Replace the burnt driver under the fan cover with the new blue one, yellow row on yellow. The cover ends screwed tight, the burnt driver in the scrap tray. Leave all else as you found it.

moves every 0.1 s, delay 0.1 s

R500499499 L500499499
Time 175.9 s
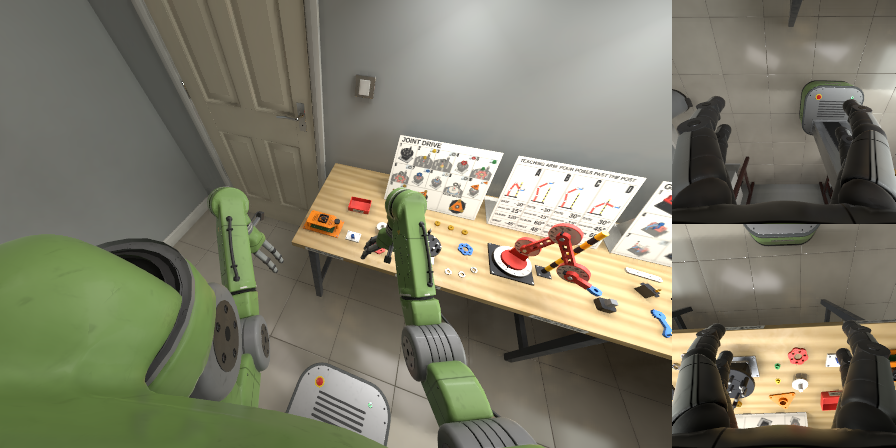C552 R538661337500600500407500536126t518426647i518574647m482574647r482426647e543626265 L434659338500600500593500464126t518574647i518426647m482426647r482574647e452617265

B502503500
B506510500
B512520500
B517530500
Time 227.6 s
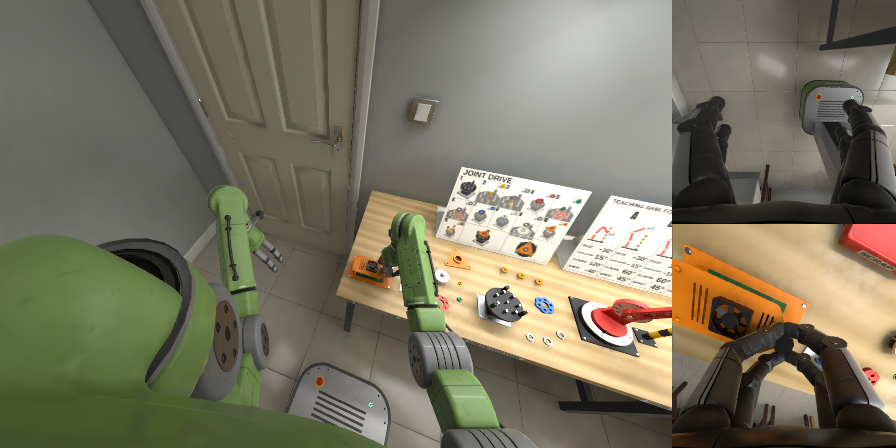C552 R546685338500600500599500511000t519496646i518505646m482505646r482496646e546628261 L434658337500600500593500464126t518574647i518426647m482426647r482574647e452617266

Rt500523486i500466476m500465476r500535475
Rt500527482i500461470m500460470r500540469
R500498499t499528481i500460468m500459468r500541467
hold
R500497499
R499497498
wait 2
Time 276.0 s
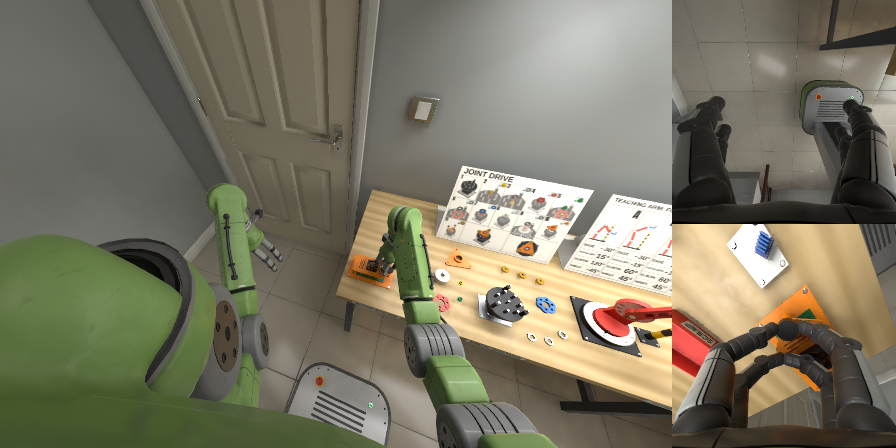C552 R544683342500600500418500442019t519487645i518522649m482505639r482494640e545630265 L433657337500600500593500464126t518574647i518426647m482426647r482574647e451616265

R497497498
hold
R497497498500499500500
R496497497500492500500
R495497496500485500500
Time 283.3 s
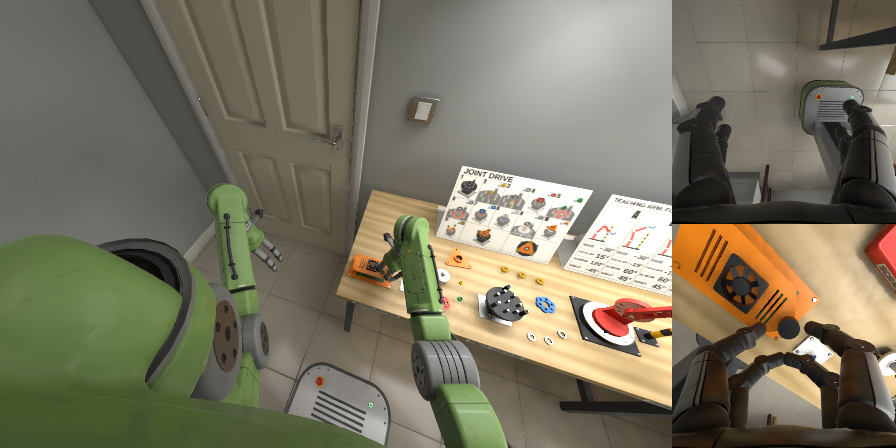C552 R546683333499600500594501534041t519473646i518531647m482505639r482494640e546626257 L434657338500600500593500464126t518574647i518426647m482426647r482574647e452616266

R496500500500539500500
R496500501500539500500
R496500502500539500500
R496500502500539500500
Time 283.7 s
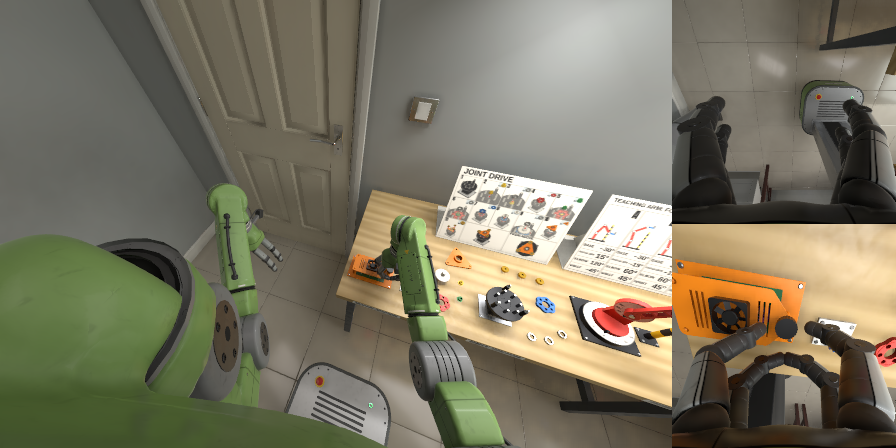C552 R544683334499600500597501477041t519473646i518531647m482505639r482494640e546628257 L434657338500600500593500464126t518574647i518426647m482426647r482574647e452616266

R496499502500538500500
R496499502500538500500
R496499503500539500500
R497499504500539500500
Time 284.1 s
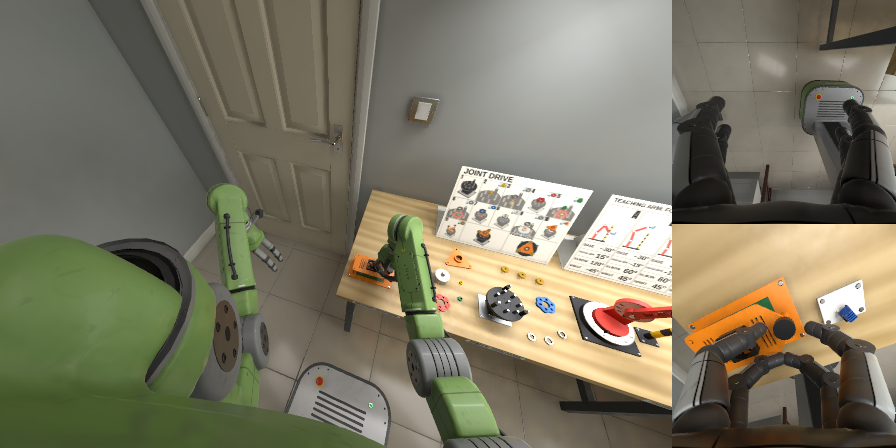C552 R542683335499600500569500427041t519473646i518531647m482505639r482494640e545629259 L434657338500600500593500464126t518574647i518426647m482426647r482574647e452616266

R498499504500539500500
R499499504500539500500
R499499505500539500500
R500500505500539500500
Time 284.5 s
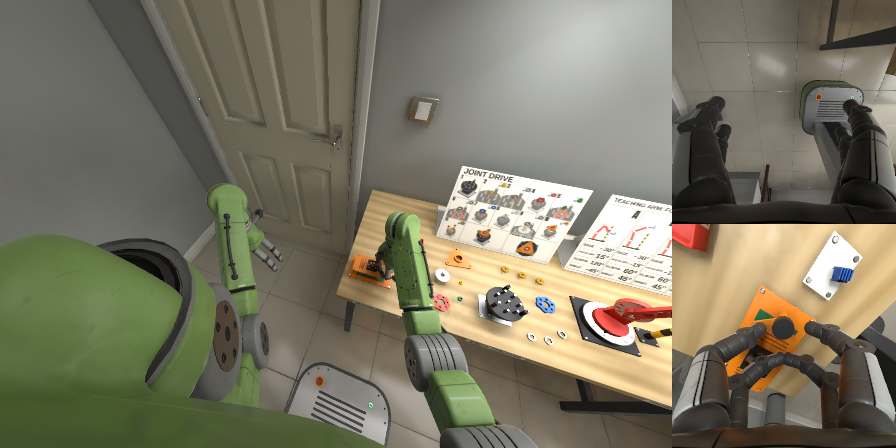C552 R541683337499600500517500401041t519473646i518531647m482505639r482494640e545630261 L434657338500600500593500464126t518574647i518426647m482426647r482574647e452616266

R502500505500538500500
R503499505500538500500
R504499504500539500500
R504499503500539500500
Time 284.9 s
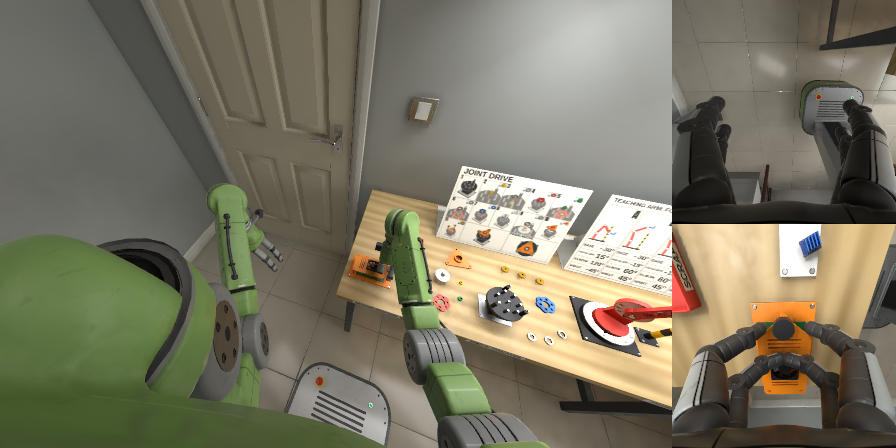C552 R542683340499600500460500408041t519473646i518531647m482505639r482494640e545630264 L434657338500600500593500464126t518574647i518426647m482426647r482574647e452616266

R505499503500539500500
R505498503500539500500
R505499503500539500500
R506500502500539500500
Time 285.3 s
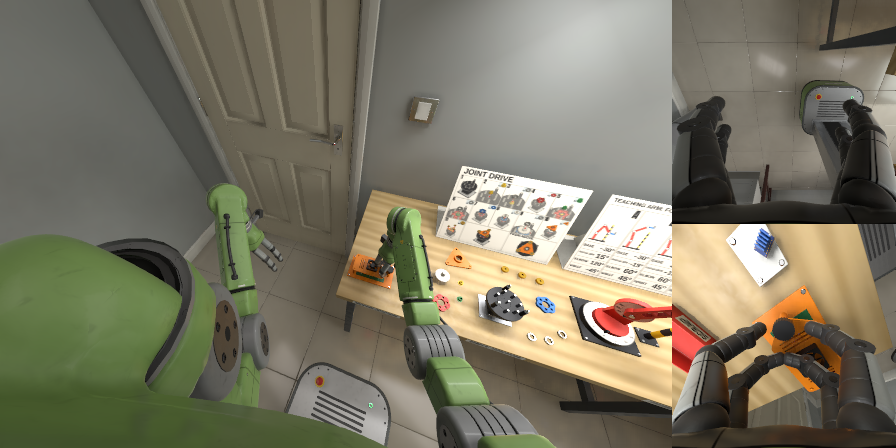C552 R543683342499600500416499446041t519473646i518531647m482505639r482494640e545631265 L434657337500600500593500464126t518574647i518426647m482426647r482574647e452616266

R507500501500538500500
R506500499500538500500
R505499498500539500500
R505499498500539500500
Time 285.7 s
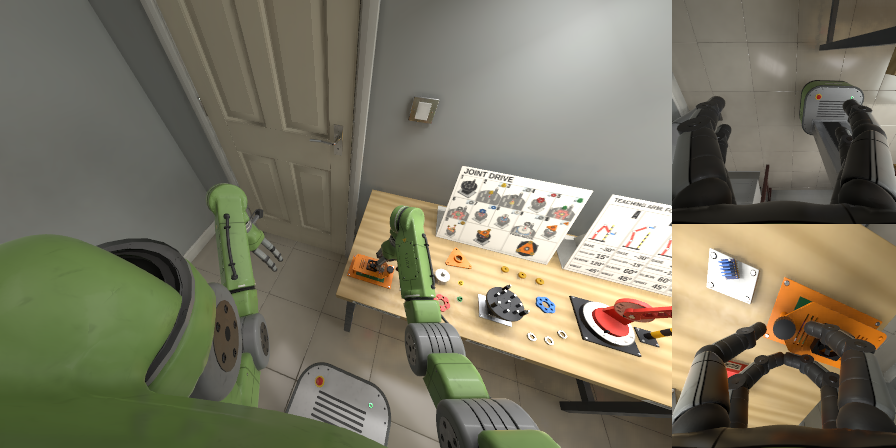C552 R546683343500600500400500500041t519473646i518531647m482505639r482494640e546631266 L434657337500600500593500464126t518574647i518426647m482426647r482574647e452616266

R505499497500539500500
R506500496500539500500
R507499496500538500500
R506499495500538500500
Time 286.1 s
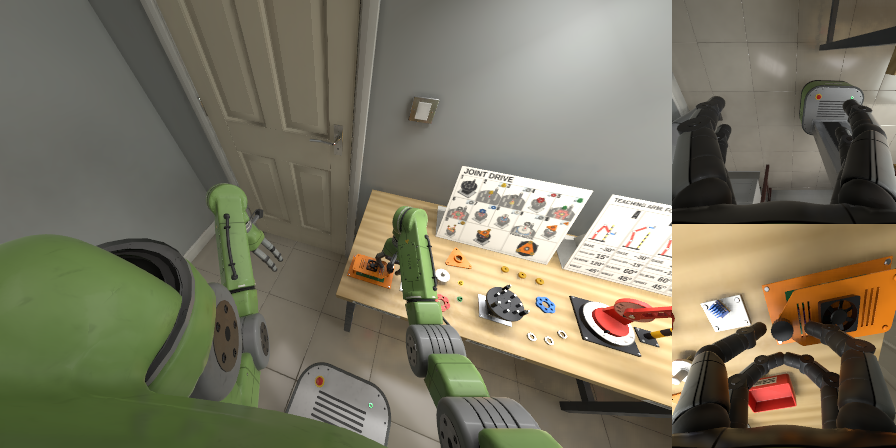C552 R548683342500600500417500556041t519473646i518531647m482505639r482494640e547632266 L434657337500600500593500464126t518574647i518426647m482426647r482574647e452616266

R504499494500539500500
R503499493500539500500
R502499493500538500500
R501500493500539500500
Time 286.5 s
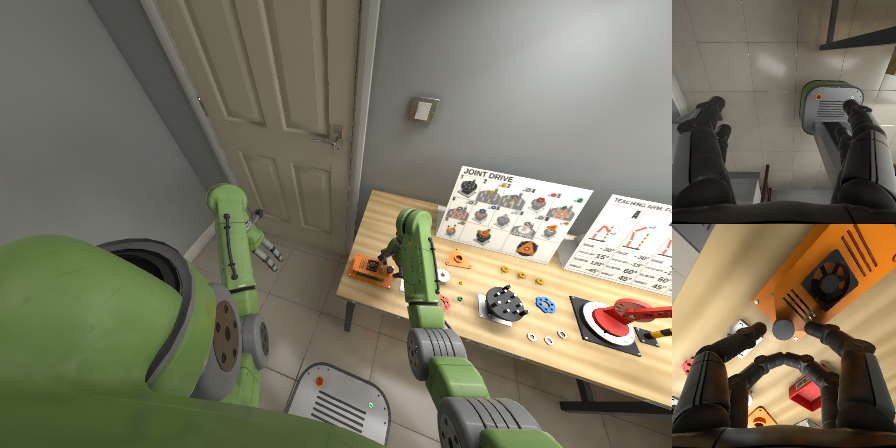C552 R550683340500600500461500592041t519473646i518531647m482505639r482494640e548634264 L434657337500600500593500464126t518574647i518426647m482426647r482574647e452616266

R501500493500539500500
R500499493500538501500
R500499493500539501500
R499499493500539500500
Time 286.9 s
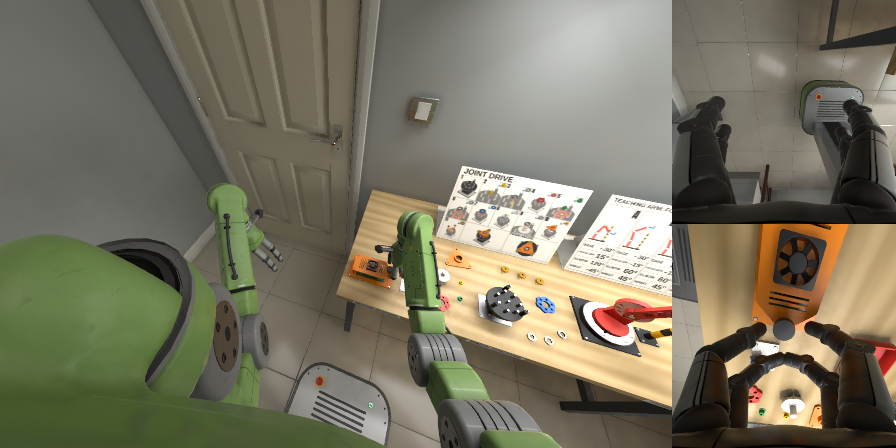C552 R550683337499600500518500598041t519473646i518531647m482505639r482494640e548636262 L434657337500600500593500464126t518574647i518426647m482426647r482574647e452616266

R498500493500536500500
R498500495500522500500
R499499498500508500500
hold
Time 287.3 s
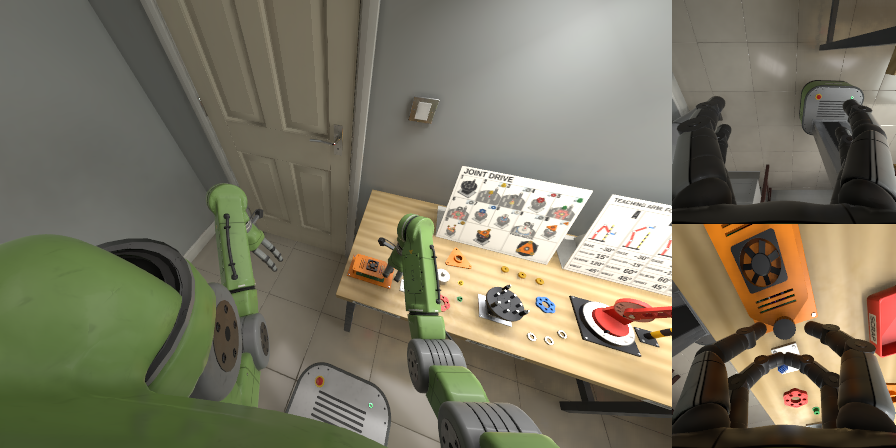C552 R550683335500600501562500579041t519473646i518531647m482505639r482494640e548637260 L434657338500600500593500464126t518574647i518426647m482426647r482574647e452616266

hold
hold
Rt500515501i500491501
Rt500517500i500489501
Rt500519498i500489500
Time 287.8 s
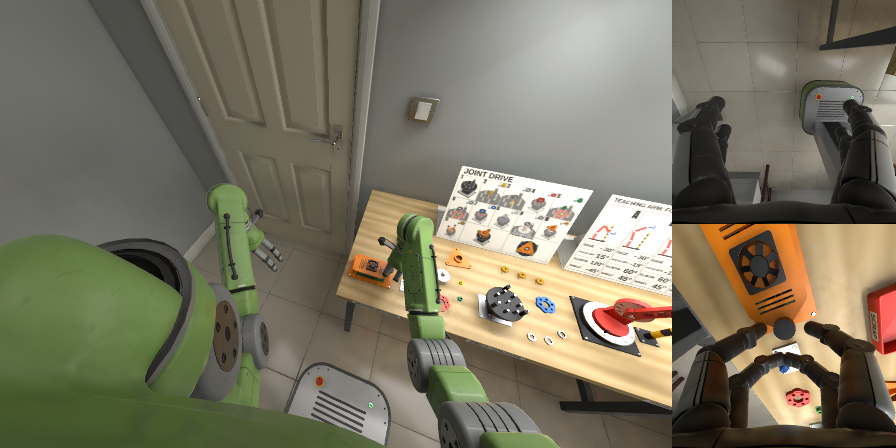C552 R549683335500600500563500578036t519477647i518529647m482505639r482494640e548637260 L434657338500600500593500464126t518574647i518426647m482426647r482574647e452616266

Rt499520495i500487499
Rt499524491i500487498
Rt499527488i500486497
Rt499530483
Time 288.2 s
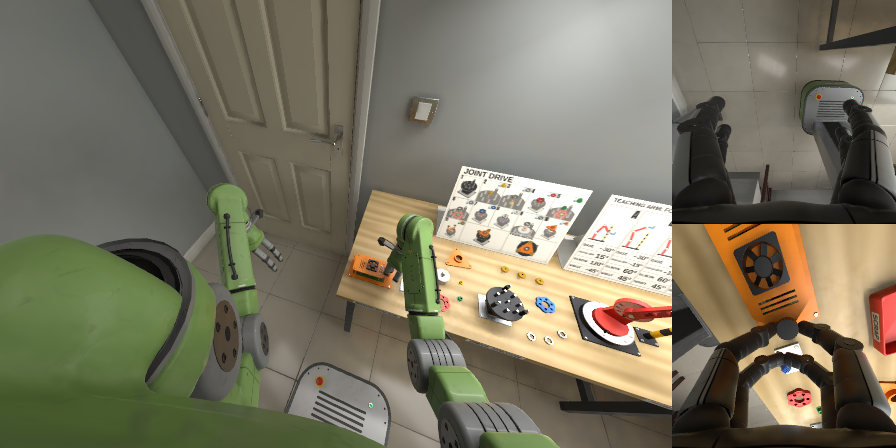C552 R549683335499600500563500578019t518487649i518523649m482505639r482494640e548637260 L434657338500600500593500464126t518574647i518426647m482426647r482574647e452616267

Rt500531480
Rt500531479
Rt501530479
hold
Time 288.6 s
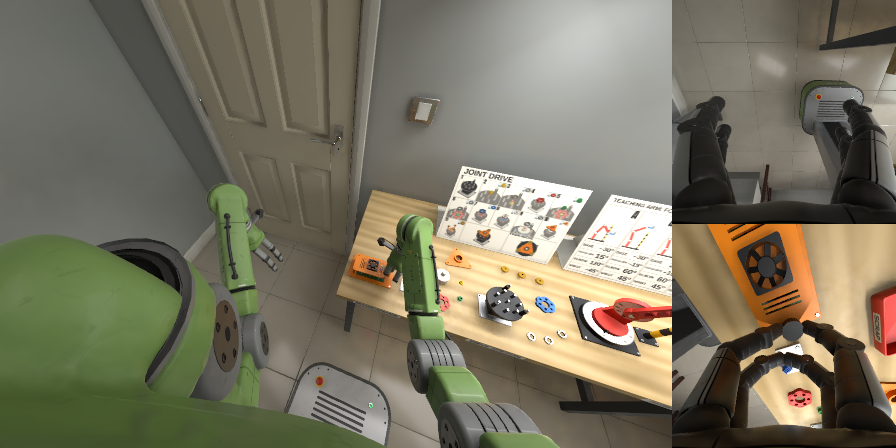C552 R549683335499600500562500578017t518497643i518531651m482505639r482494640e548637260 L434657338500600500593500464126t518574647i518426647m482426647r482574647e452616267

hold
hold
hold
hold
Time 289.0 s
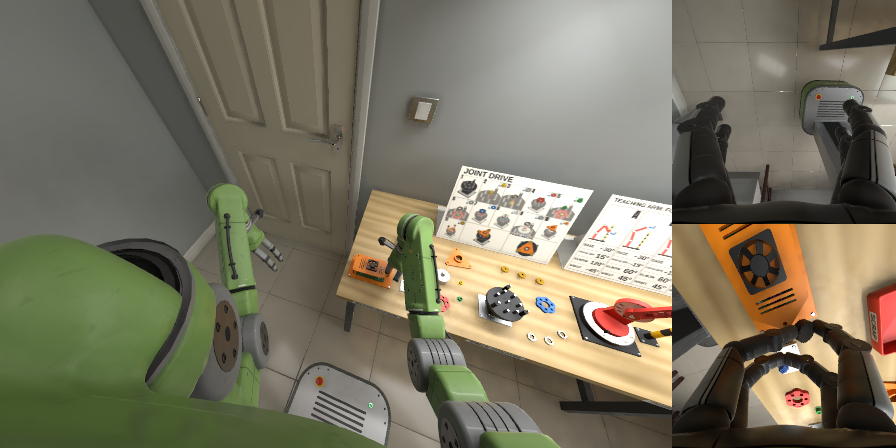C552 R549683335499600500563500578015t519507636i518539651m482505639r482494640e547637260 L434657337500600500593500464126t518574647i518426647m482426647r482574647e452616266

R499499498
hold
hold
hold
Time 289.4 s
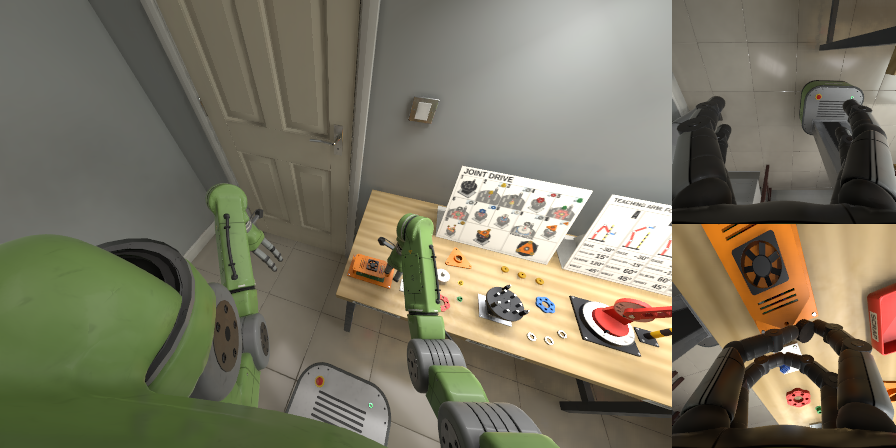C552 R549683335500600500563500578015t519508636i518539651m482505639r482494640e548637260 L434657338500600500593500464126t518574647i518426647m482426647r482574647e452616266

R501499499500492500500
R502498499500484500500
R502498499500481500500
R501498499500481500500
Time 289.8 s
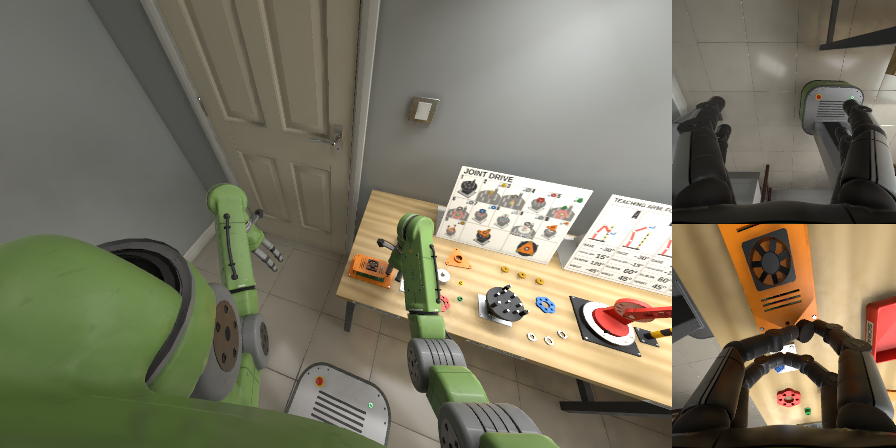C552 R550683335500600500550500586015t519508636i518539651m482505639r482494640e548637260 L434657337500600500593500464126t518574647i518426647m482426647r482574647e452616266

R501498499500481500500
R501498500500481500500
R502499501500481500500
R502500502500481500500
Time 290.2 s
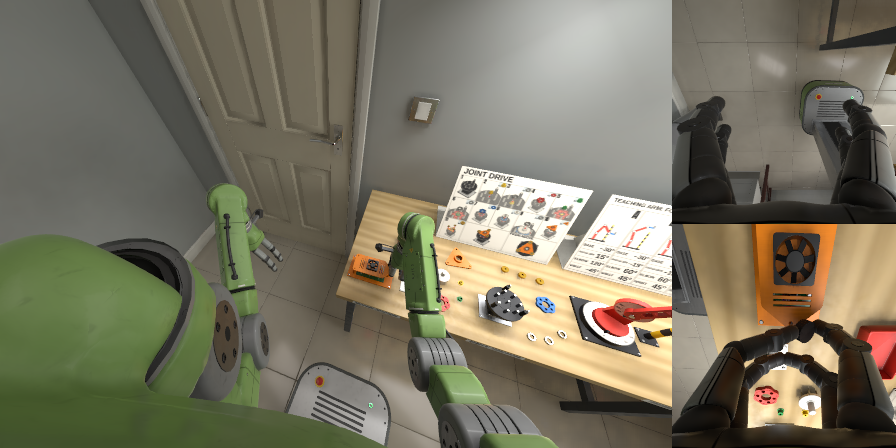C552 R550682336500600500523500597015t519508636i518539651m482505639r482494640e548636260 L434657338500600500593500464126t518574647i518426647m482426647r482574647e452616266

R502500502500481500500
R501499502501481500500
R501499502501481500500
R500499502500481500500
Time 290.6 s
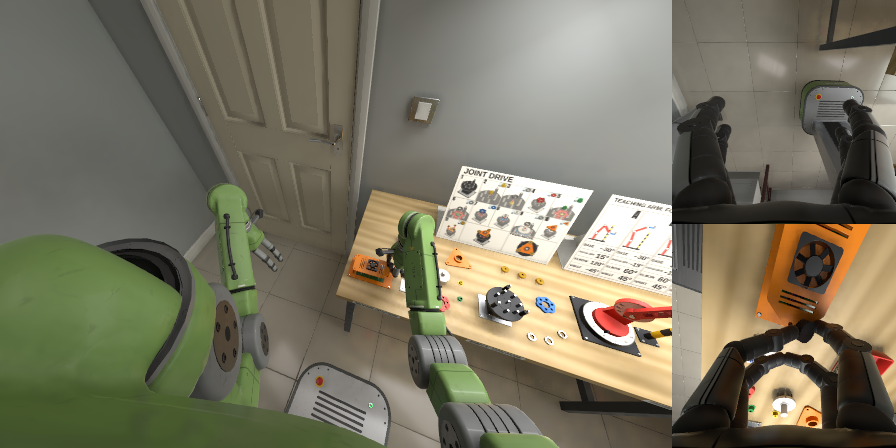C552 R551682337500600500495500600015t519508636i518539651m482505639r482494640e548635261 L434657337500600500593500464126t518574647i518426647m482426647r482574647e452616266

R500499502500481500500
R501499502500481500500
R501499503500481500500
R501499503501481500500
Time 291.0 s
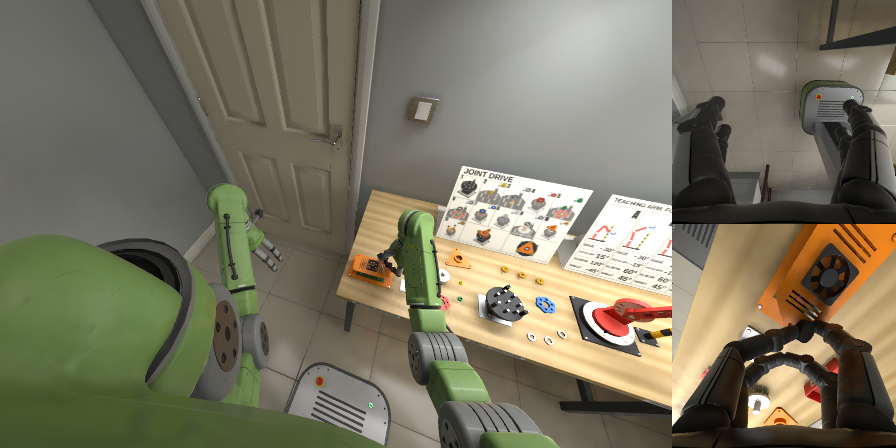C552 R551682338500600500466500594015t519508636i518539651m482505639r482494640e548634262 L434657337500600500593500464126t518574647i518426647m482426647r482574647e452616266

R500499502501482500500
R499499502500482500500
R499499502500481500500
R499500502500481500500
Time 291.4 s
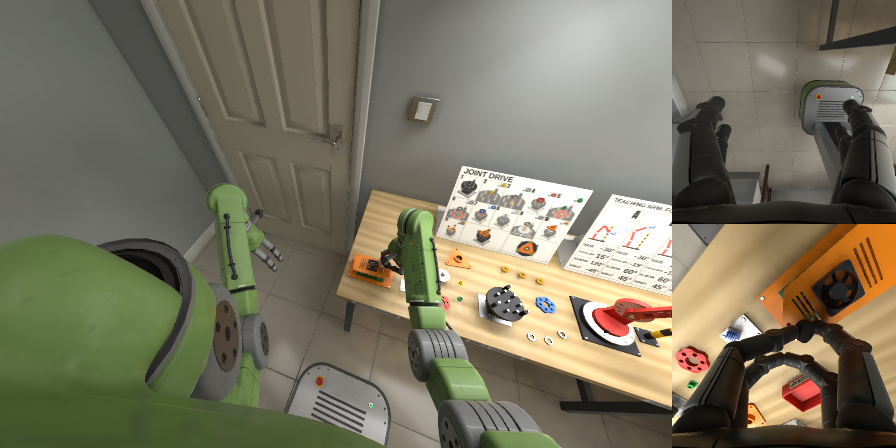C552 R550682340500600500441500581015t519508636i518539651m482505639r482494640e548633264 L434657337500600500593500464126t518574647i518426647m482426647r482574647e452616266

R499500502500481500500
R498499502500481500500
R498499501501481500500
R498499501501481500500
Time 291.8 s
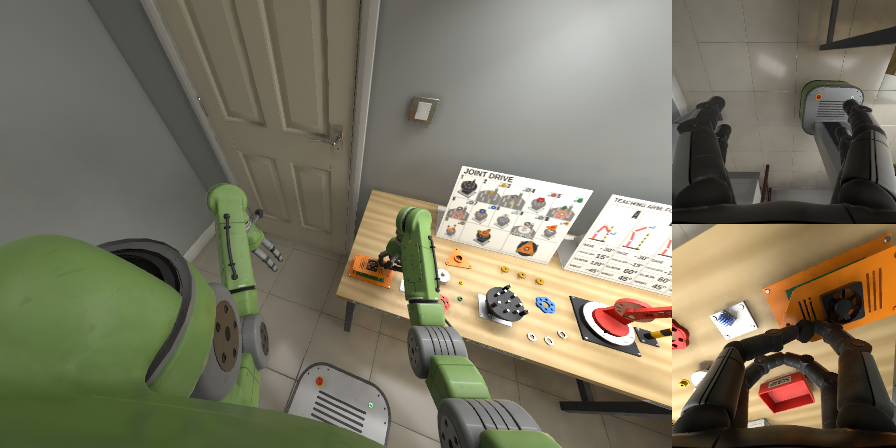C552 R550682341500600500421500561015t519508636i518539651m482505639r482494640e548632265 L434657337500600500593500464126t518574647i518426647m482426647r482574647e452616266

R498499500500481500500
R498499501500481500500
R498500501500481500500
R498499501500481500500
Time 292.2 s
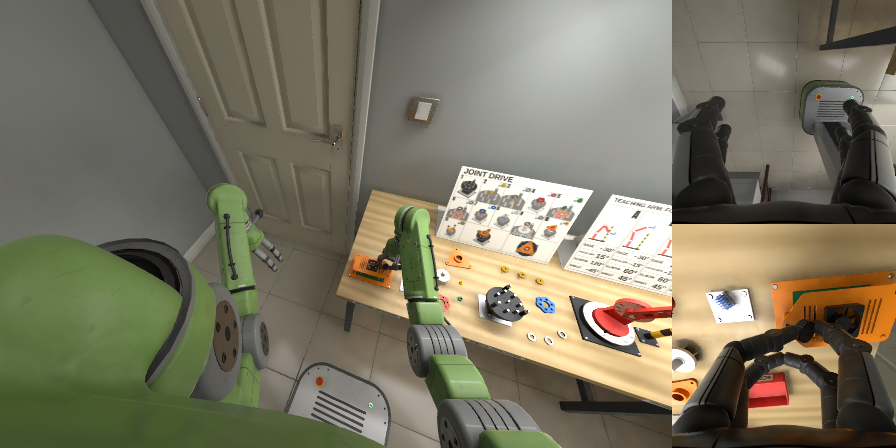C552 R549682342500600500407500536015t519508636i518539651m482505639r482494640e547632266 L434657337500600500593500464126t518574647i518426647m482426647r482574647e452616266

R498499501500481500500
R498499500500482500500
R498499500501482500500
R498500499501481500500
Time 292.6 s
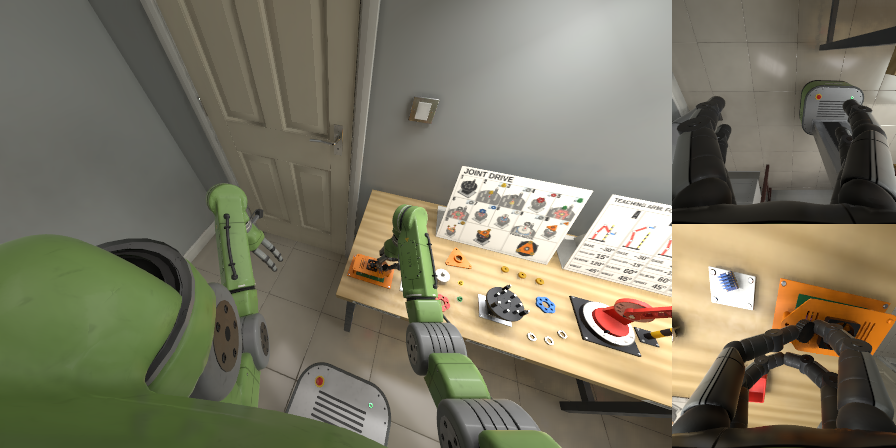C552 R547682343500600500400500508015t519508636i518539651m482505639r482494640e547631266 L434657337500600500593500464126t518574647i518426647m482426647r482574647e452616266

R498500499500481500500
R497499500500481500500
R497499500500481501500
R497499499500481501500
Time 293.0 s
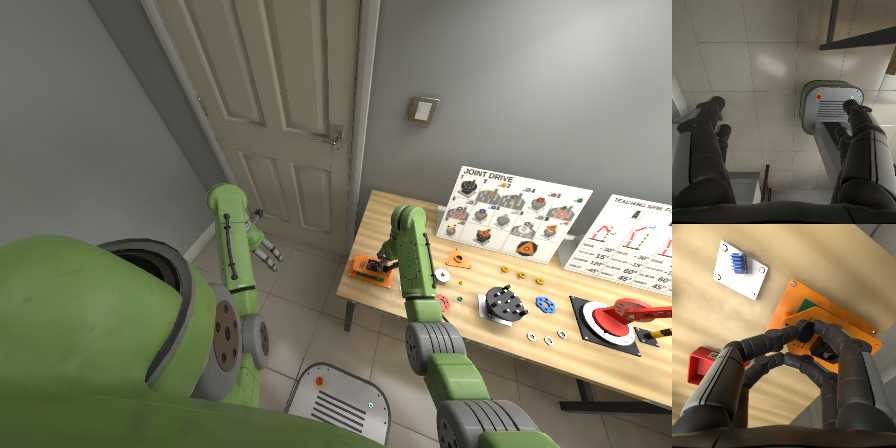C552 R546682343500600500402500479015t519508636i518539651m482505639r482494640e546630266 L434657337500600500593500464126t518574647i518426647m482426647r482574647e452616266

R497499499500481500500
R497500499500481500500
R498500499501481500500
R498499498501483500500
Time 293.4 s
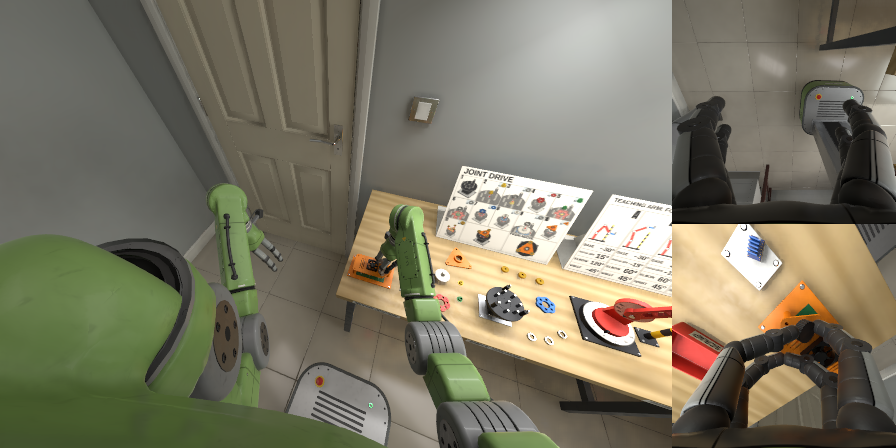C552 R545682343499600500412499452015t519508636i518539651m482505639r482494640e546630267 L434657337500600500593500464126t518574647i518426647m482426647r482574647e452616266

R499499498500489500500
hold
hold
hold
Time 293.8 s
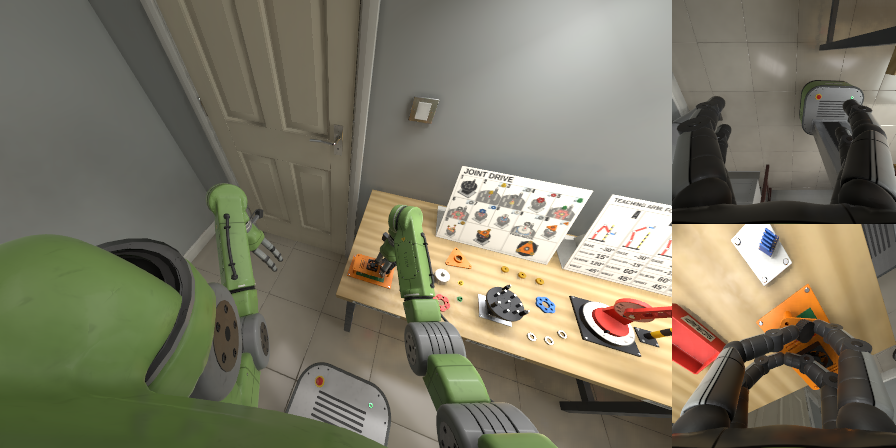C552 R544682343499600500419499441015t519508636i518539651m482505639r482494640e546630266 L434657337500600500593500464126t518574647i518426647m482426647r482574647e452616266

hold
hold
hold
R501500500
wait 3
R501496498e500493499 L511501500500507500500t500494500i500506500m500506500r500494500
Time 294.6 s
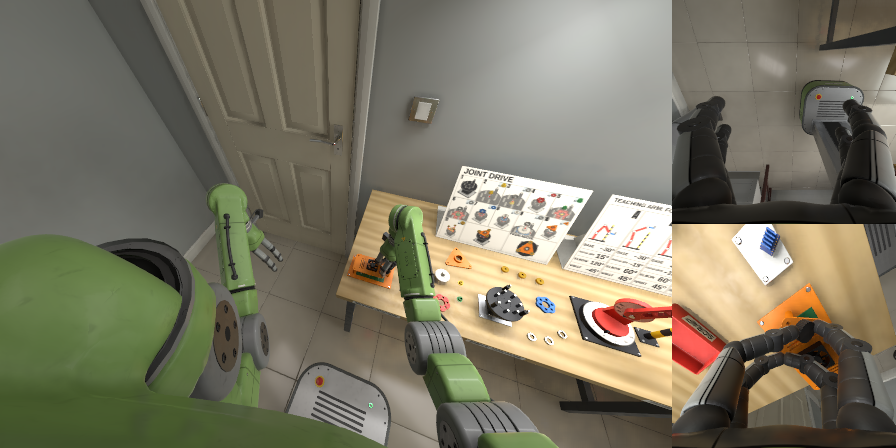C552 R545683343499600500419499441015t519508636i518539651m482505639r482494640e546629267 L434657337500600500593500464126t518574647i518426647m482426647r482574647e452616266

R502493498 L521502502500513500500t500489500i500511500m500511500r500489500
R502492499 L525502503501516500500t500489500i500512500m500512500r500488500
R503493499500499500500 L526502503500516500500t500493502i500511503m500511503r500489503
R508495502500495500500 L527501503500516500500t500504500i500500499m500500499r500500499
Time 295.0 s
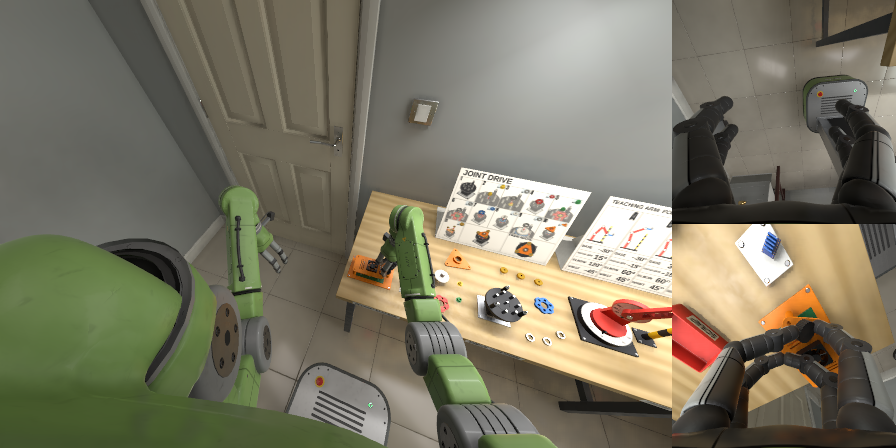C552 R545682343499600500419499441015t519508636i518539651m482505639r482494640e546629267 L441660339500600500586500450111t518564647i518437647m482437647r482563647e453618265

R513500503500490500500 L527501504500516500500t500501499i500500499m500500499r500500499
R516501504500488500500 L527501504500516499500
R517501505500488500500 L526501503500516499500t500496500i500503500m500503500r500497500
R517499505501488500500 L526501503501516499500t500484501i500522501m500522501r500478501
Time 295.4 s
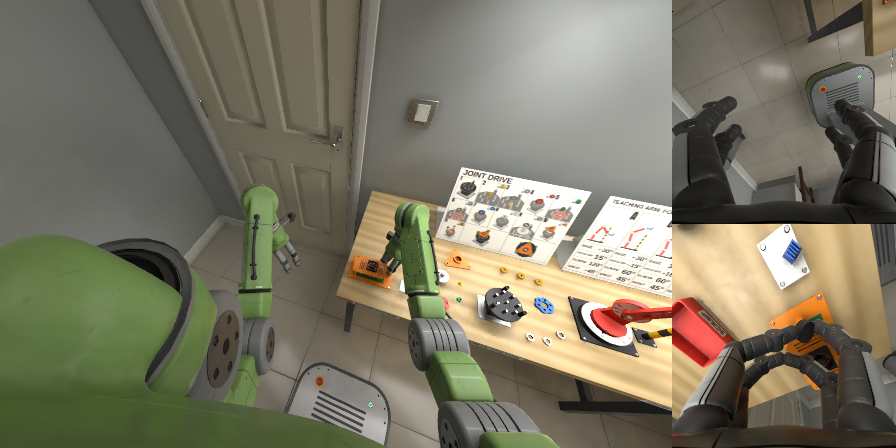C552 R550682345499600499427499432015t519508635i518539651m482505639r482494640e548628268 L452660340499600500572500430108t518563647i518439647m482439647r482561647e454619267

R518499504501488500500 L525502504501516500500t500498500i500499500m500499500r500501500
R517500504501488500500 L525502504500515500500i500494499m500494499r500506499
R517501505500489500500 L525502504500515499500
R516501504500488499500 L525503504500516499500
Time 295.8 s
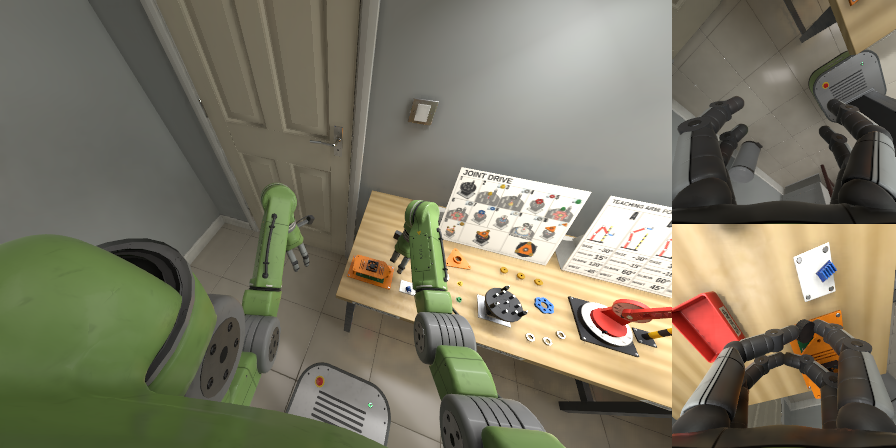C552 R557682347499600500440499420015t519509635i518539651m482505639r482494640e551626270 L463661342499600500553501415099t518558647i518444647m482444647r482556647e456620269

R514502503500489499500 L525503503500516500500
R511504503501491500500 L526502503500516500500
R508506502501493500500 L526502502500516499500
R507508502501495500500 L525501503501516499500
